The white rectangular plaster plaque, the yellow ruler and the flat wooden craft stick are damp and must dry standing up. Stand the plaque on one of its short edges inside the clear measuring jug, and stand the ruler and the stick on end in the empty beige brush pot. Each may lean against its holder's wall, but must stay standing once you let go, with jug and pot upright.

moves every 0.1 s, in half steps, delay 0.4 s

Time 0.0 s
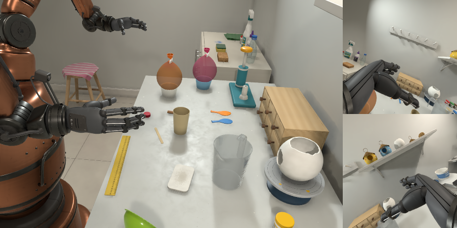C532 R478578370573509567568486428080t513490603i518589604m503589605r489590602e402509354 L464578533557520420418523448081t513510603i518411604m503411605r489410602e392513531

hold
R500504500 L500504500
R500518500e500518500 L500518500e500518500
R500534500e498536500 L500534500e500536500
R500548500e502546498 L500548500e502546502
R500550500e508548499 L498550500e504548504
R500546500e504544500 L500546500e502544502
R500542500e500542500 L500542500e500542500
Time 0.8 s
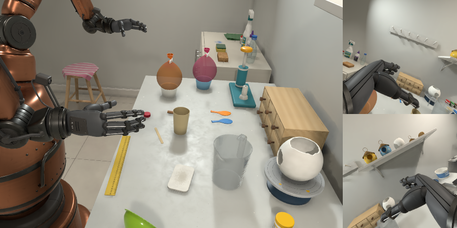C532 R478582370573509567568486428080t513490603i518589604m503589605r489590602e403513354 L464583533557520420418523448081t513510603i518411604m503411605r489410602e392518531

R498538500e498540500 L500538500e498540500
R498530500e492534501 L498530500e496534496
R500516500e488518503 L500514500e495520493
hold
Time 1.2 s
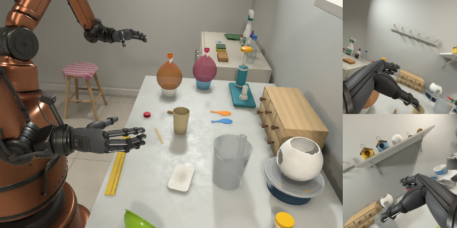C532 R478592370573509567568486428080t513490603i518589604m503589605r489590602e404523354 L464593533557520420418523448081t513510603i518411604m503411605r489410602e393527532

hold
hold
hold
hold
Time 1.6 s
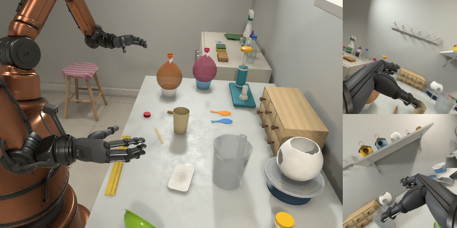C532 R478597370573509567568486428080t513490603i518589604m503589605r489590602e402527354 L464597533557519420418523448081t513510603i518411604m503411605r489410602e392532531

Ri499500500m500496500r500499500 L498500500
Ri498500500m500476497r500485501
Ri496500500m501455480r501459492
Ri496500500m501455466r502447467
Rm501472462r502461457
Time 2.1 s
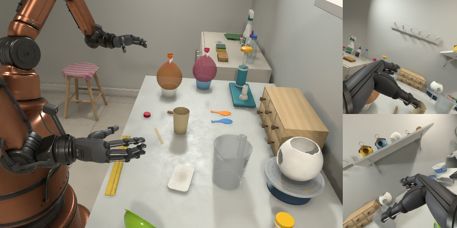C532 R478597370573509567568486428080t513490603i518589604m503589605r489590602e402527354 L464597533557519420418523448081t513510603i518411604m503411605r489410602e392532531

Rr502483465
Rr501497484
Rm501499496r500499494
Rr500500496
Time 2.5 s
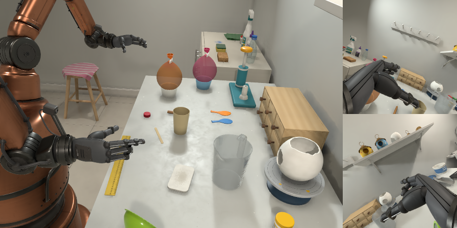C532 R478597370573509567568486428062t513490603i514588604m504539574r491536575e402527354 L463597533557520420418523448081t513510603i518411604m503411605r489410602e392532531

R507510509496496504500r500501497
R518524518489492509500
R529538526484488514500
R537550532482486518500
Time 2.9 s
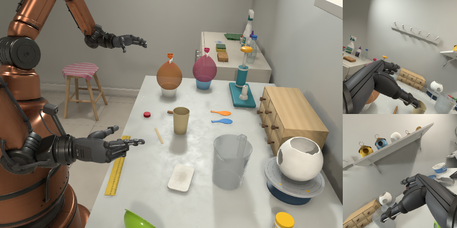C532 R478597370573509567568486428060t513489603i513588604m505537563r492533558e402527354 L463597533557520420418523448081t513510603i518411604m503411605r489410602e392532531

R542558539478484520500
R544562541475484521500
R545566543477484522500
R545570543477482522500
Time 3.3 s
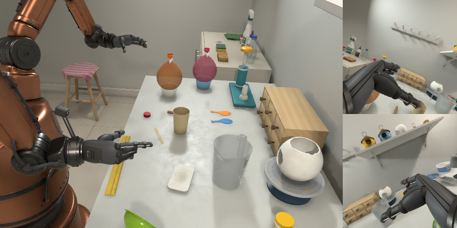C532 R483605375566523571575485436060t513489603i513588604m506537562r492534556e407530356 L463597533557520420418523448081t513510603i518411604m503411605r489410602e392532531

R547574544477482522500e550532536
R547576544477484522500e551536542
R545578545478484520500
R545578543478484520500
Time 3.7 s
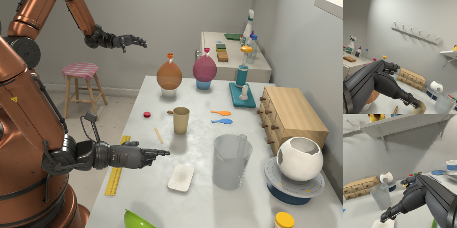C532 R492620385551545573585487449060t513489603i513588604m506537562r492534556e417535361 L463597533557520420418523448081t513510603i518411604m503411605r489410602e392532531

R544578541480486518500
R538576537482488516500
R531568532484490514500
R525558525487492511500
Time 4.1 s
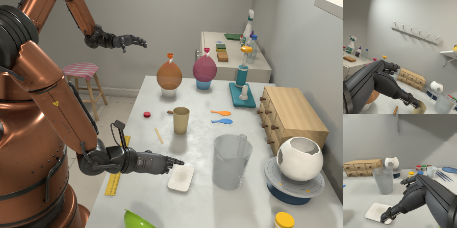C532 R501636393536562570591492460060t513489603i513588604m506537562r492534556e425542367 L464597533557520420418523448081t513510603i518411604m503411605r489410602e392532531

R518546516491494507500e522536523
R513534510494496503500
R505518507
hold
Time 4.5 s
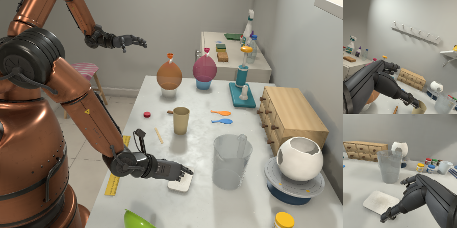C532 R508652401522574564595498470060t513489603i513588604m506537562r492534556e434553374 L464597533557520420418523448081t513510603i518411604m503411605r489410602e392532531

R500498500
hold
hold
hold
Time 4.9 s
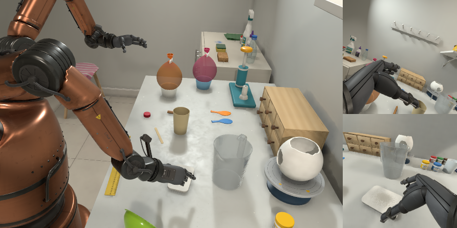C532 R510659403518577562596499472060t513489603i513588604m506537562r492534556e437559378 L464597533557520420418523448081t513510603i518411604m503411605r489410602e392532531

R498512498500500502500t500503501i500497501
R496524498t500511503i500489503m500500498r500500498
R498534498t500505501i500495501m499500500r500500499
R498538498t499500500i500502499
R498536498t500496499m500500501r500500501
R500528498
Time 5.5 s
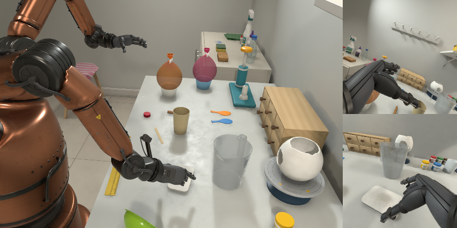C532 R510660402518577561596500472058t513491604i513586605m506537562r492534556e438561378 L463597533557520420418523448081t513510603i518411604m503411605r489410602e392532531

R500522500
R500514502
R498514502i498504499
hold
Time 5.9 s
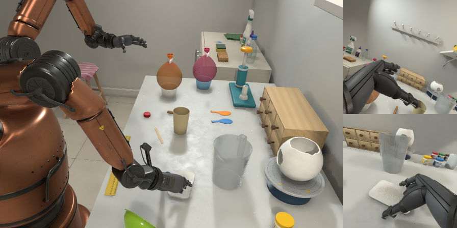C532 R510667402518577562596500472053t512493604i513581606m505537562r492534555e439566378 L464597533557520420418523448081t513510603i518411604m503411605r489410602e392532531

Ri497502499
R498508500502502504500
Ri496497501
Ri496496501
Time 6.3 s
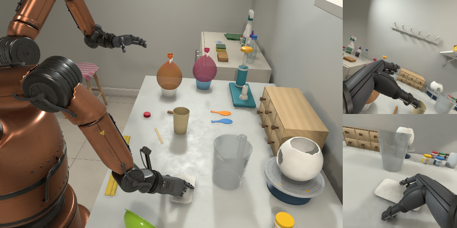C532 R510669402519576562596498472057t513492604i515587605m505537562r492534556e440569378 L463597533557519420418523448081t513510603i518411604m503411605r489410602e392532531

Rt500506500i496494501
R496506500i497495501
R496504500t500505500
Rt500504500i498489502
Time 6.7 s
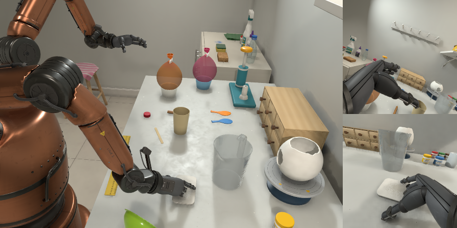C532 R510670402520576562596499471058t513492604i515590604m505537562r492534556e440569378 L463597533557519420418523448081t513510603i518411604m503411605r489410602e392532531

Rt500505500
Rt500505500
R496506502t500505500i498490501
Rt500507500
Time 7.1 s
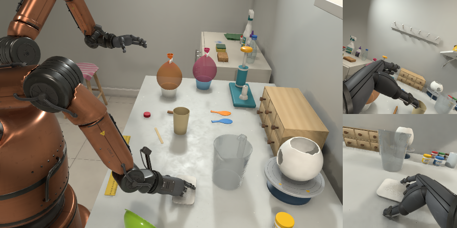C532 R510669402520576562596499471052t513498604i515589604m505537562r492534556e440569378 L463597533557519420418523448081t513510603i518411604m503411605r489410602e392532531

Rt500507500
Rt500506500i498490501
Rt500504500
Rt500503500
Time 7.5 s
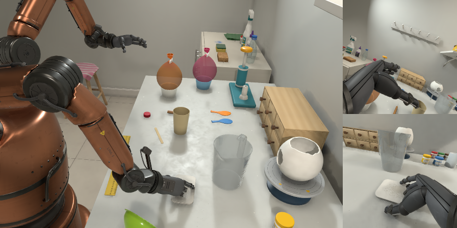C532 R510669402520576562596499471042t513505604i515584604m505537562r492534556e440569378 L463597533557520420418523448081t513510603i518411604m503411605r489410602e392532531

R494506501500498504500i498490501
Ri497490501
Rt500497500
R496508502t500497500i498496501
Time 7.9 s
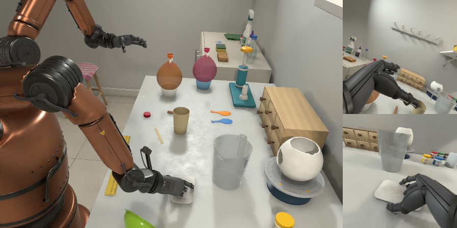C532 R510669402520576562596499471036t513511604i515583604m505537562r492534556e440569378 L463597533557520420418523448081t513510603i518411604m503411605r489410602e392532531

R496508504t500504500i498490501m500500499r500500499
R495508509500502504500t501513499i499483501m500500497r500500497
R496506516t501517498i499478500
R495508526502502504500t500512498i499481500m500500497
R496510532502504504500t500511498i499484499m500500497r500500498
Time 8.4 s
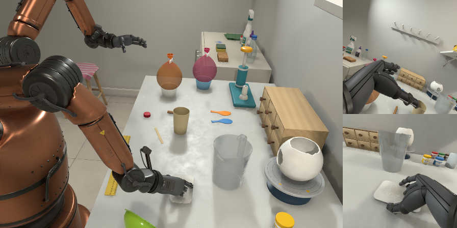C532 R510669402519576562596498472035t513511604i515580605m505537562r492534555e440568378 L463597533557519420418523448081t513510603i518411604m503411605r489410602e392532531

R498510538500506504500i499487498r500500498
R497510544500506504500t501509498m500500497r500500498
R497510542500506504500r500500498e503502547
R498510536500506504500i500494499m500500498r500500498e501502542
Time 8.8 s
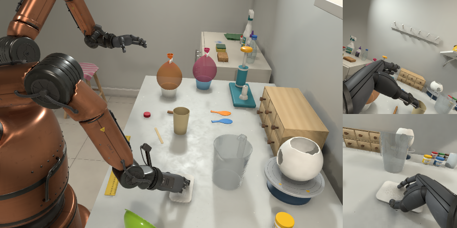C532 R510668406521576562595499469019t512521604i515568606m505537558r492534552e440568382 L463597533557519420418523448081t513510603i518411604m503411605r489410602e392532531

R497510530m500500498r500500498e503506530
R497510524502502504500m500500498r500501498e501504522
Rm500501498e500504514
R497510508
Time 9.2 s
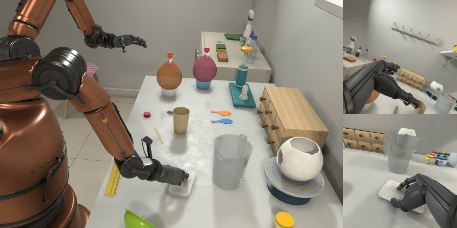C532 R511668413524576560593499465012t512524603i514561605m505537555r492534550e440567390 L463597533557519420418523448081t513510603i518411604m503411605r489410602e392532531

Rr500501499
hold
R496508504t501504499i499496500
R496500504t501495502i498503502m500499502r500500501
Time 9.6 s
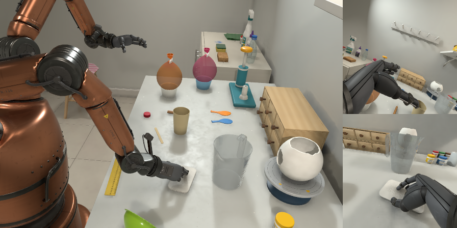C532 R511668416524576560593499463011t512525603i515561605m505538553r492535548e440567393 L463597533557519420418523448081t513510603i518411604m503411605r489410602e392532531

R496490502t500477503i498515502m500500505r500499504
R498482496t500469502i498526499m500499509r500500506
R502478486500498500500t500470498i499524497r500500506
R501480470500496500500r500499504
R501482456500496500500r500499503
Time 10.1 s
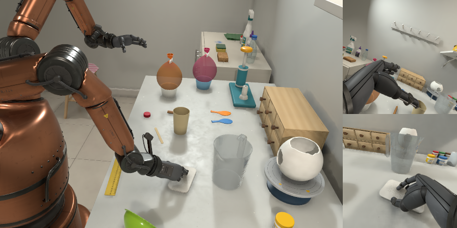C532 R510668416524576560593500463011t513525603i514561605m505538553r492536547e440567393 L463597533557520420418523448081t513510603i518411604m503411605r489410602e392532531

R502486448500496500500
R504490450500496500500
R503494460500496500500
R501496472
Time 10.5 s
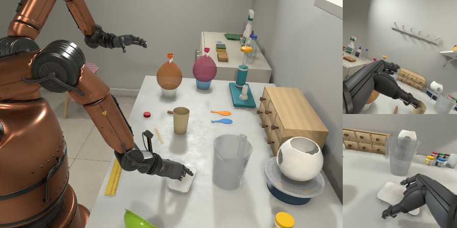C532 R510664413523576560594500465056t513493604i512586605m505537562r492535554e439563389 L463597533557519420418523448081t513510603i518411604m503411605r489410602e392532531

R500498484500498500500
hold
hold
hold
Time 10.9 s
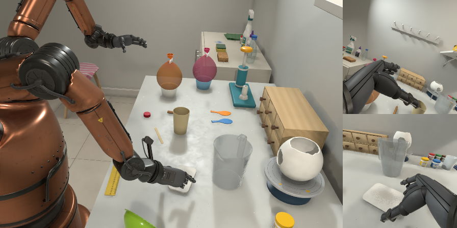C532 R511662403521576561595500467059t513490603i512586605m505537562r492534556e438562379 L464597533556520420418523448081t513510603i518411604m503411605r489410602e392532531

hold
hold
hold
hold
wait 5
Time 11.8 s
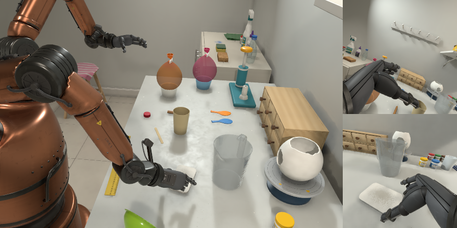C532 R511662401520576561595500468060t513490603i512587604m505537562r492534556e438562377 L464597533557520420418523448081t513510603i518411604m503411605r489410602e392532531

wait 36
R498508502500502500500t500503501i500498500
R496516504
R495524506500504500500
R496526504
R498524502
R498522500
R500516498
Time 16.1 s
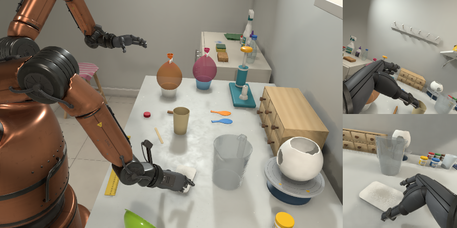C532 R510665402521576561594500467055t513492604i512583606m505537562r492534556e439565379 L464597533557520420418523448081t513510603i518411604m503411605r489410602e392532531

R500510500i500504499
hold
R498502500i500505499
hold
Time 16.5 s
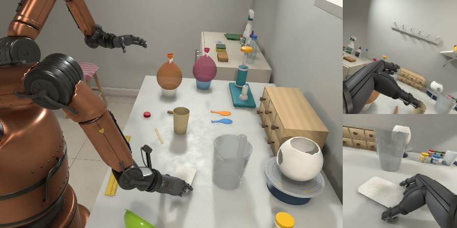C532 R510670402522576561594500466054t513493604i513582606m505537562r492534556e440568379 L464597533557520420418523448081t513510603i518411604m503411605r489410602e392532531

Ri500501499
Rt498500500
R500502500
R500504500
Ri500503499
Rt497501500i500504499
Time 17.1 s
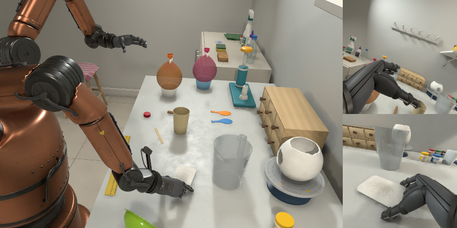C532 R510670402522576561594500466055t514493604i513585605m505537562r492534556e440569379 L463597533557520420418523448081t513510603i518411604m503411605r489410602e392532531

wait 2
Rt498507501i500496500
hold
Ri499493501
Rt498506500i499492500
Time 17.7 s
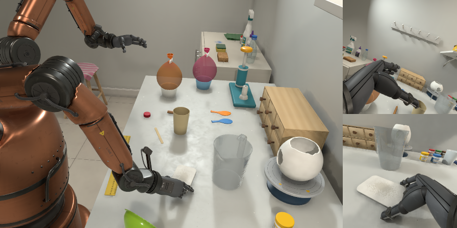C532 R510670402522576561594500466056t514492604i513586605m505537562r492534556e440569379 L463597533557520420418523448081t513510603i518411604m503411605r489410602e392532531

Ri499492501
Rt498505500
Rt498506500i499492500
R498504502t498507500i499493500
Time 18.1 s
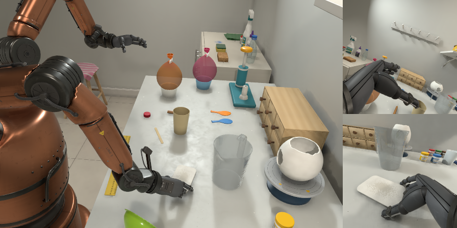C532 R510670402522576561594500466052t515496604i513584605m505537562r492534556e440569379 L463597533557519420418523448081t513510603i518411604m503411605r489410602e392532531

Rt498503500i499498500
Rt498509501i499492501r500500499
Rt499516501i500485501m500500497r500500497
R500504500t499521500i500480500
Rt499520500
R500500502496500504500i501480500m500500497r500500498
R500492502487500505500r500500498
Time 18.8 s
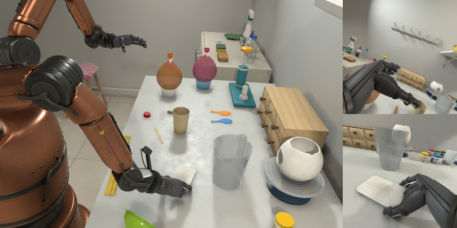C532 R510670402522576561594500466045t515500604i513579605m505537562r492534555e440569379 L463597533557519420418523448081t513510603i518411604m503411605r489410602e392532531

R500482504479500508500m500500497r500500498
R501472506475500509500
R501466508470500513500m500500497r500500498
R501466508466500514500
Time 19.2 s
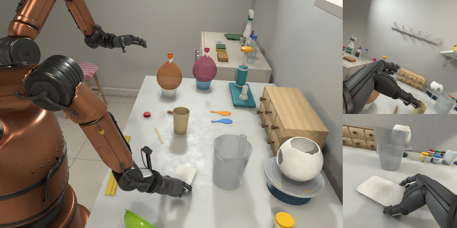C532 R510670402521578559594500466044t514501605i513578605m505537558r492534552e440567381 L463597533557520420418523448081t513510603i518411604m503411605r489410602e392532531

R501468508464500514500
R503468510464498512500t501519500i500480500m500501498r500501498
R503468510464498512500
R503470510464498512500
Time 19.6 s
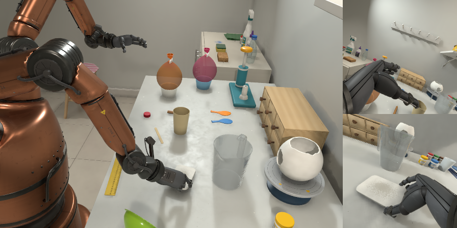C532 R510665402516588545594500466044t513501605i513578605m505537556r492534550e438560390 L464597533557520420418523448081t513510603i518411604m503411605r489410602e392532531

R503474512464498512500
R503474512464496512500t501520500r499501499
R503478510464496514500
R505480511464496512500
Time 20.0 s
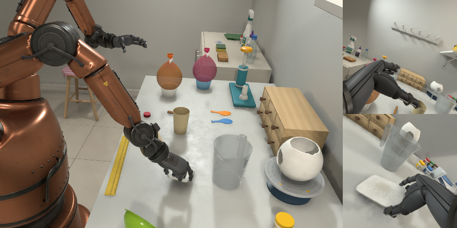C532 R511658403506598516594500467044t513501605i512578605m505538553r492535548e433554410 L464597533557520420418523448081t513510603i518411604m503411605r489410602e392532531

R505482513464494512500
R502484514465492510500e492518533
R503486512465490510500e495522530
R503488512465490510500
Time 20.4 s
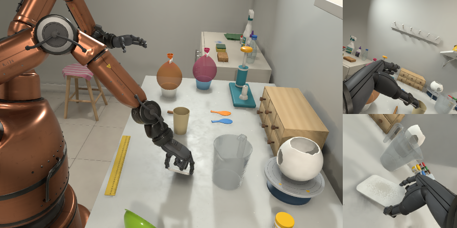C532 R511653405496599490595500470044t514501605i512578605m505538553r491536547e430557422 L463597533557520420418523448081t513510603i518411604m503411605r489410602e392532531

R502490514465488508500
R503488512467486508500
R503478510469484506500
R503466510471478503500
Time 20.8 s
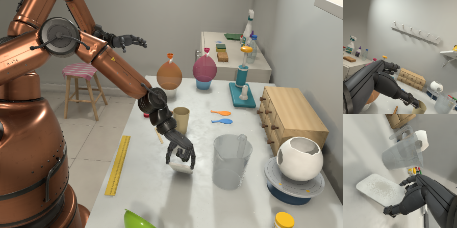C532 R512649407491593464597500475044t514501605i512578605m505538553r491536547e428562429 L464597533557520420418523448081t513510603i518411604m503411605r489410602e392532531

R507446509476472501500
R511424505486468500500
R518406502494464499500
R524398503498464500500
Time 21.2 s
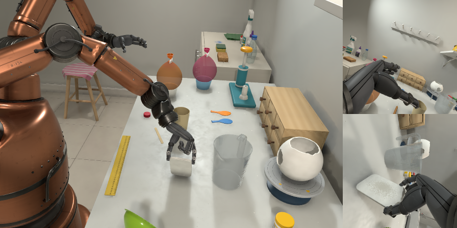C532 R513645409492581441599500486044t514501605i512578605m505538553r491536547e425565435 L464597533557520420418523448081t513510603i518411604m503411605r489410602e392532531

R530398501498464500500
R538402500500464500500
R548414502500462500500
R560428503500462500500
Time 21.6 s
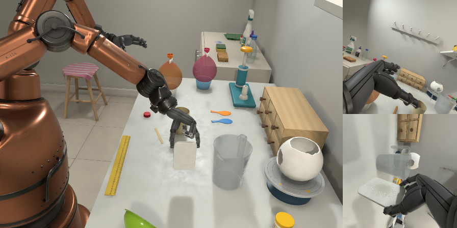C532 R516630410505575434600500508044t514501605i512578605m505538553r491536547e421556435 L464597533557519420418523448081t513510603i518411604m503411605r489410602e392532531

R570448502500462500500
R580466501502462498500
R582484501502466498500
R578498501500470498500
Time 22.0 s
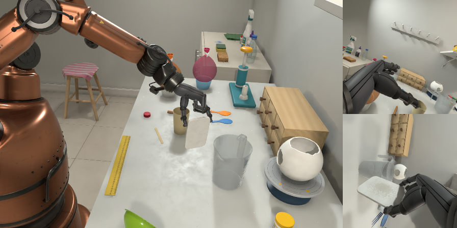C532 R526608411525574438592501538044t514501605i512578605m505538553r491536547e423542417 L463597533557519420418523448081t513510603i518411604m503411605r489410602e392532531

R564506501500476498500
R546510499500482498500
R528510499500490500500
R512504499500496500500
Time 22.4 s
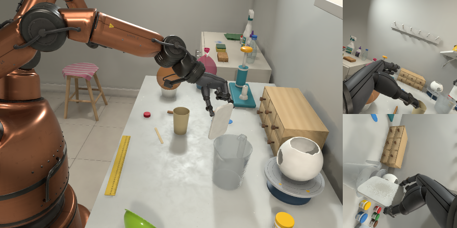C532 R541602412539574445581501558044t514501605i512578605m505538553r491536547e431548404 L463597533557520420418523448081t513510603i518411604m503411605r489410602e392532531

R502500500
hold
hold
R498510500502492500500
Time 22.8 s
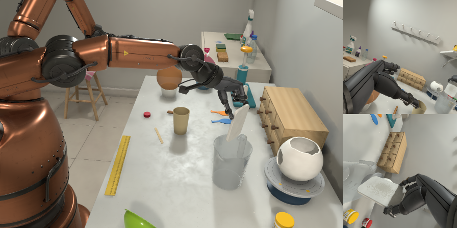C532 R552604412546574451573501569044t514501605i512578605m505538553r491536547e440566400 L464597533557520420418523448081t513510603i518411604m503411605r489410602e392532531

R498520500504486502500
R498528498504486502500
R498538498504488502500
R498550500502490500500
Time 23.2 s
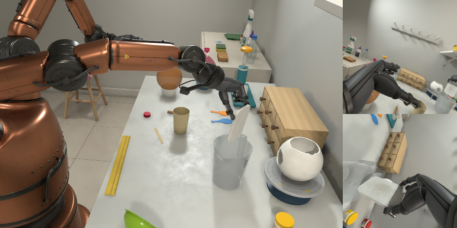C532 R553605412546574452572500570044t514501605i512578605m505538553r491536547e440566399 L464597533557520420418523448081t513510603i518411604m503411605r489410602e392532531

R500560498502494500500t500519499i502480500
R502566498
R502570498
R502572500
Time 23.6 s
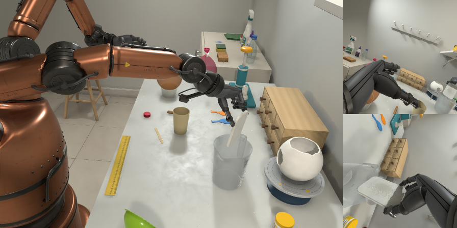C532 R553611412549576458565500576044t514501605i512578605m505538553r491536547e440567395 L464597533557520420418523448081t513510603i518411604m503411605r489410602e392532531

R502568498
R500562496
R500554498
R500544500
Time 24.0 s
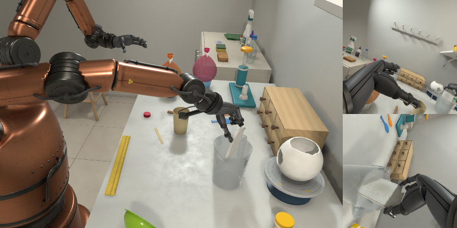C532 R553627412550577460563499578044t514501604i513578605m505538553r491536547e442576394 L464597533557520420418523448081t513510603i518411604m503411605r489410602e392532531

R500536500
R500524500
R500516500
hold
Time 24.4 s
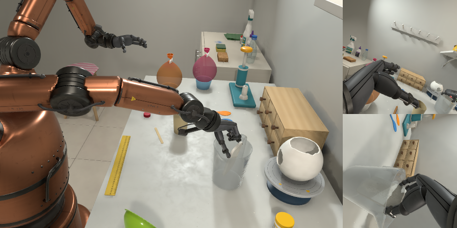C532 R553641412550577460563499578044t514501604i513578605m505538553r491536547e443585395 L464597533557520420418523448081t513510603i518411604m503411605r489410602e392532531

hold
hold
R500502500
R500504500
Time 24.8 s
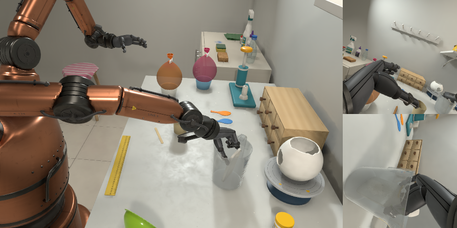C532 R553645412550577460563499578044t514501604i513578605m505538553r491536547e443588395 L464597533557520420418523448081t513510603i518411604m503411605r489410602e392532531

hold
Rt502519500i500480500
hold
hold
